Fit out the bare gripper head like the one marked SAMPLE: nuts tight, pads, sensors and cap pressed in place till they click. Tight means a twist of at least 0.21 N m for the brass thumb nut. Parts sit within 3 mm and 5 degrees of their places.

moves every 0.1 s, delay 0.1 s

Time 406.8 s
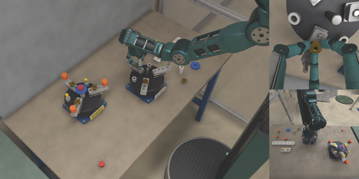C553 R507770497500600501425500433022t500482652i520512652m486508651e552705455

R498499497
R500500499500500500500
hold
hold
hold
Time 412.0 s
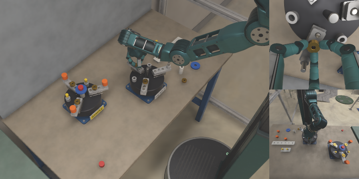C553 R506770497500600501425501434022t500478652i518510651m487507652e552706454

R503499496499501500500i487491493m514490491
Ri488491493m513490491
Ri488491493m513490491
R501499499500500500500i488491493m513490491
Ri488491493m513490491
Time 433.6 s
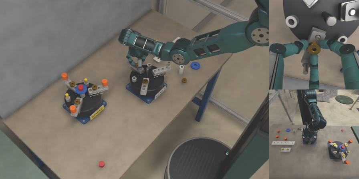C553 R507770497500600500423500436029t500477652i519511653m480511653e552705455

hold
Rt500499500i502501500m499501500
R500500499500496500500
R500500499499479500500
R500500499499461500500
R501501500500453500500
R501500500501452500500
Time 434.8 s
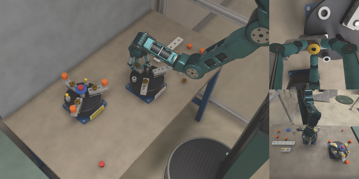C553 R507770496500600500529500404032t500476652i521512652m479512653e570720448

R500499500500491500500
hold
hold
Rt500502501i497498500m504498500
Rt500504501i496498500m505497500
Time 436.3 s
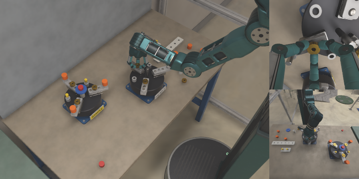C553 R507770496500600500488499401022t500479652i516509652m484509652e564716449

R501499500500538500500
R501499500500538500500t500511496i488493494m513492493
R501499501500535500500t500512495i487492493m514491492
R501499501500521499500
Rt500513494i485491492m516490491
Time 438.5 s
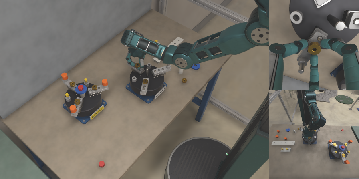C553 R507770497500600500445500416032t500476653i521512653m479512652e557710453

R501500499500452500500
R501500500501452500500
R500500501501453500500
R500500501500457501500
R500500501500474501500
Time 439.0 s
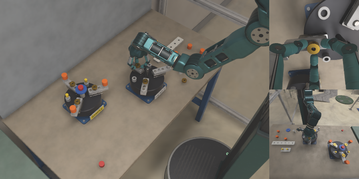C553 R507770496501600500529500404032t500476653i521512653m479512652e569720448

R501500501
R500500500500499500500
hold
hold
Rt500504500i497498500m503498500
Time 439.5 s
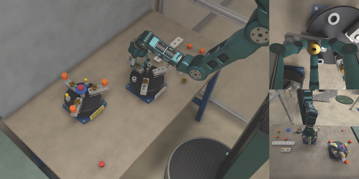C553 R507770496500600500550500413032t500476653i521512653m479512652e572721448

Rt500505500i495497500m504498500
Rt500505500m504498500
Rt500501500i495497500m504497500
R500500500500503500500t500502499i498499499m502499499
R501500499500517500500t500507497i492495496m508495496
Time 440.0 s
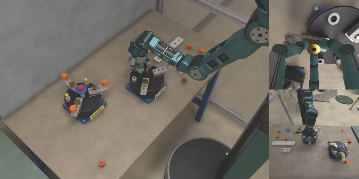C553 R507770497500600500550500413025t500479653i518510653m482511653e572721448

R501500499500530500500t500513494i486492492m514492492
R500500500500537500500t500515493i484490490m517490490
R500500500500538499500i485491491m516491491
R500500499500538499500
R500500499500539500500
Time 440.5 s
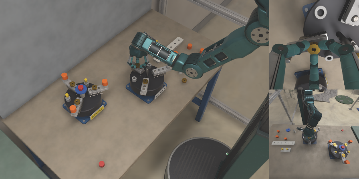C553 R507770496500600500502500400022t500481652i516509652m483510652e566718449

R500500500500539500500t500513494
R500500500500538500500
R500500500500538500500
R501500500500535499500
R501500500499521499500
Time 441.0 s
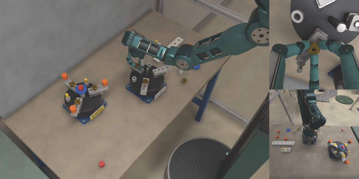C553 R507770496499600501437500422022t500481652i516509652m483510652e556709453

hold
R501499500500501500500
hold
hold
Rt500509496i490494495m511493494
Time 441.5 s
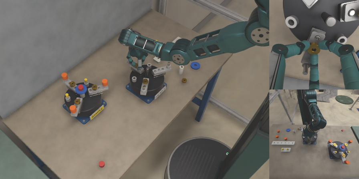C553 R507770496500600500423500436022t500481652i516509652m482510652e552705455

Rt500503499i497498499m503498499
Rt500499500i501500500m499500500
Rt500498500i501501500
Rt500498500i501501500m499501500
Rt500498500i502501500m499501500
Rt500498500
Rm499501500
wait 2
Rt500499500i501501500
R499501500i502501500
R499501500500495500500
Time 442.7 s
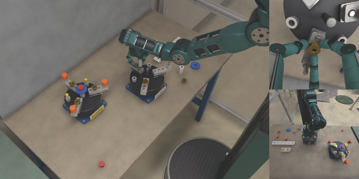C553 R507770496500600500423500436031t500476652i520511652m479512653e552705455

R499501500500479500500
R500501500500462500500
R501500500500453500500
R501499500500452501500
R501500500500452500500
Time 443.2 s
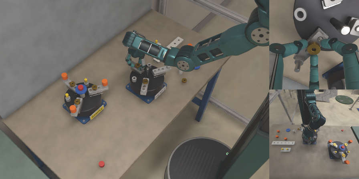C553 R507770496500600500460500408033t500476652i522513653m479512653e559712451

R501501500500452500500
R501501500500453500500
R501501500500457501500
R500500500501473501500
hold
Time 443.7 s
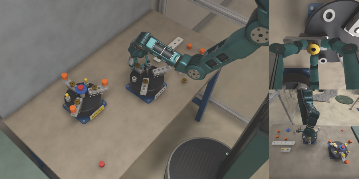C553 R507771496500600499543499410032t500476652i521512652m479512653e571721448

hold
Rm501500500
Rt500505500i496498500m504497500
hold
Rt500499500i496498500m505497500
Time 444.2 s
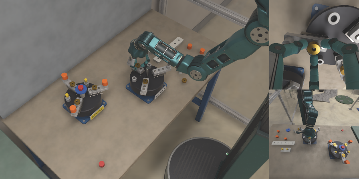C553 R507770496500600500550500413031t500477652i521512652m480512653e573721448

Rt500498500i496498500m505497500
Rt500502499i499500499m501499499
Rt500507498i495497497m506497497
Rt500510497i490494495m510494495
Rt500511496i488493494m512493493
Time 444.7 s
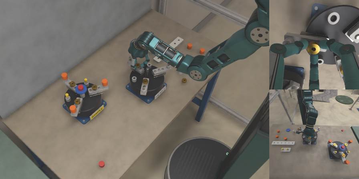C553 R507770496500600501550501413025t500478652i518510652m483510653e573721448

R501500500499510500500m513493493
R500501500499524500500t500512495i487493493m514492492
R500500500500535499500t500510496i489494495m512493494
R500500500500538499500i490495495m511494494
R500500500500538500500i490495495
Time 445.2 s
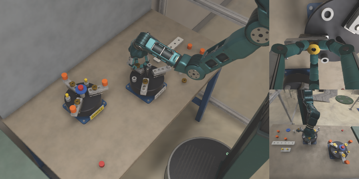C553 R507771496500600500522500403022t500479652i516509652m484509652e569720448

R501500500500538500500i490495495
R500500500500538500500
R500500500500538499500
R500500500500539499500i489495495m513493494
R501499501500539500500t500511495i488494494m515492493
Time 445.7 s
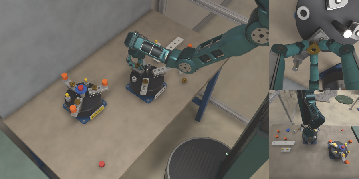C553 R507771496500600500455500411022t500479652i516509651m483510652e559712451

R501499501500529500500t500513494i487494493m516491491
R500500500500486500500i486493493m517491491
Ri485493493
Ri485493493m517491492
Ri486494493m517491491
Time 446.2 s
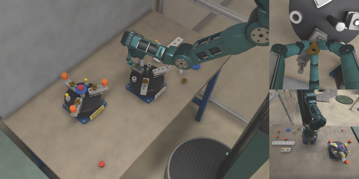C553 R507771496500600500441500419022t500480652i516509651m483510652e556709453

Ri486494493m518491490
Rt500507498i493497497m509495496
R500500500500499500500t500501500i499500500m500500501
Rt500499500i501500500m499501500
Rt500498500i501501500m499501500
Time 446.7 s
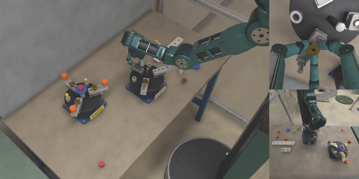C553 R507771496500600500441500419023t500479653i516509652m482510653e556709453

Rt500498499i502501499m499501499
Ri502501500
Rt500499500m499501500
Ri502501500m498501500
R500499500i502501500
Rt500499500i502501501
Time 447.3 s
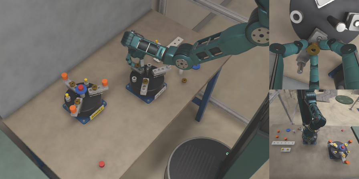C553 R507771496500600500441500419030t500476652i519511651m479512652e556709453

R500498501500494500500i502501501
R501499500500485500500
R501500500500478500500
R501500500500475500500
R500500500500480500500
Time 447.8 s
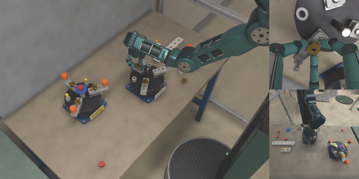C553 R507770496500600500462500408032t500475652i521512652m479512652e559712451

R500500500500490500500
hold
hold
hold
Rt500504500i496498500m504497500
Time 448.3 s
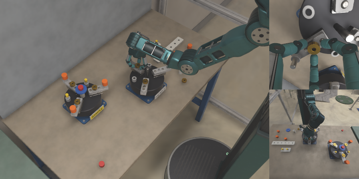C553 R507770496500600500475500403032t500475652i521512652m479512652e562715450

hold
Rt500504500i496498500m504497500
Rt500504500i496498500m501500500
Rt500499500i496498500
Rt500505498i494496497m508495497
Rt500514493i482490489m520488489
Rt500520490i477487485m525485484
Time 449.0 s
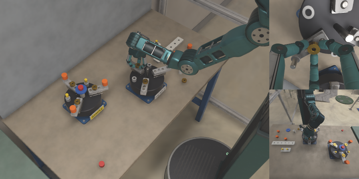C553 R507770496500600500475500403025t500479652i517510653m482511653e562715450

R500500500500501500500m524486485
R500499500500503500500
R500499500500505500500m524486485
R500499501500506500500t500520490i476486484m526485483
R500499501500506500500t500522488i474485481m528483480
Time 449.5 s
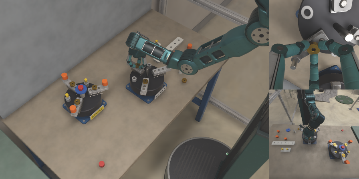C553 R507770496500600500471500404021t500480652i515509652m483510652e561714450

R500499501500507500500t500525486i471483478m531482477
R500499500500506500500
R500499500500504500500m531481477
R500500500500499500500
hold
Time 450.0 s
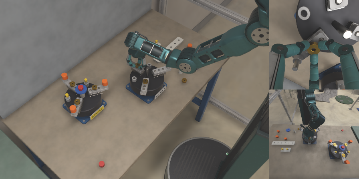C553 R507770496500600500463500407021t500481651i515509651m483510652e560713451

hold
hold
hold
R500500500500503500500
R500500500500505500500
R500500500500505500500
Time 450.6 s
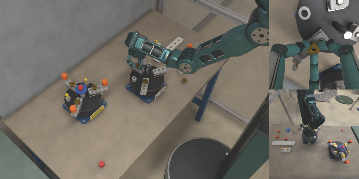C553 R507770496500600500464500407021t500481651i515509651m483510652e560713451

R500500500500505500500
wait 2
Rt500519490i477487485m524485484
Rt500507497i492495496m509494496
Rt500499500i501500500m499500500
Rt500499500
Rt500498500i501501500m499501500
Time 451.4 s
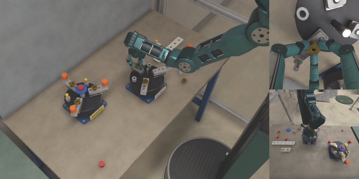C553 R507770496500600500459500409023t500479652i516509652m482510652e559712451

Rt500498500i501501500m499501500
Rt500494500i506503500m495503500
Rt500493500i508504500m493504499
Rt500495500m495503499
Rm497502500
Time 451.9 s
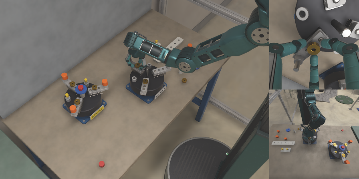C553 R507770496500600500458500409038t500472652i523513652m476514652e559712451

hold
hold
R501496500
R501493500
R500489501
R500485501500499500500
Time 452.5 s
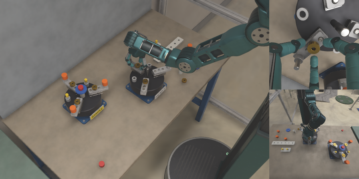C553 R507769496500600500458500409042t500471652i525515652m474515652e559713451

R500479501500498500500
R502476500
R513479500500498500500
R526485501500497500500
R536493501
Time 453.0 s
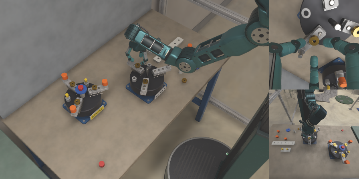C553 R509759497500600500460500408042t500471652i525515652m474515652e560713451

R540497502499498499500
R541499503499498499500
R540499503500498499500
R540499502500498500500
R539499502500498500500
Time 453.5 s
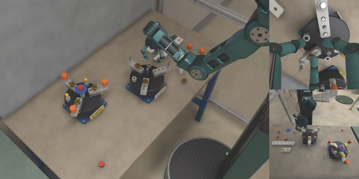C553 R529756498500600500464500407042t500471652i525515652m474515652e575722448

R539499502500498499500
R538500502500498499500
R539501502500498499500
R539502500
R539504496500499500500
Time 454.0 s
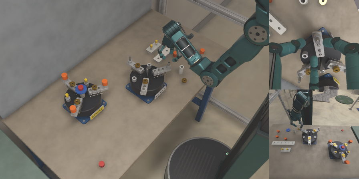C553 R550756499500600500468500405042t500471652i525515652m474515652e589728443

R539506493
R538511492
R534516493
R523526495
R513534497
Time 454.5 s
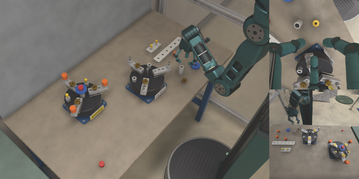C553 R570761496500600500469500405042t500471652i525515652m474515652e603731433

R505539498
R502539499
R500534499
R500529499
R500522500
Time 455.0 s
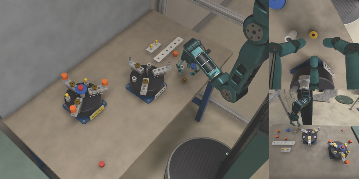C553 R574780495500600499469500405042t500471652i526515652m474515652e608732427

R500517500
R500512500
R499509500
hold
R500501500
